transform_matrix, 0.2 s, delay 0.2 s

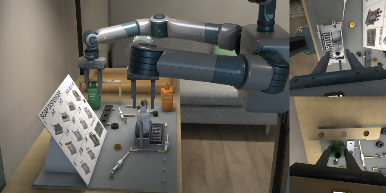R 785 -300 945, 0 0 -100, -98 18 0, 50. L 522 -2 997, 0 0 -100, 100 0 0, 63. Base. Camera 406 1586 1661, 6 -93 -37, -100 -7 -1
right matrix: -0.179 -0.984 -0.004 0.785 -0.984 0.179 0.000 -0.300 0.001 0.004 -1.000 0.945; gripper: 0.050
left matrix: 0.001 1.000 0.001 0.522 1.000 -0.001 0.000 -0.002 0.000 0.001 -1.000 0.997; gripper: 0.063
base: 0.000 0.000 0.000

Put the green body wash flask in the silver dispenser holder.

right matrix: -0.179 -0.984 -0.002 0.779 -0.984 0.179 0.000 -0.293 0.001 0.002 -1.000 0.965; gripper: 0.039
left matrix: 0.001 1.000 0.002 0.516 1.000 -0.001 0.000 0.015 0.000 0.002 -1.000 1.011
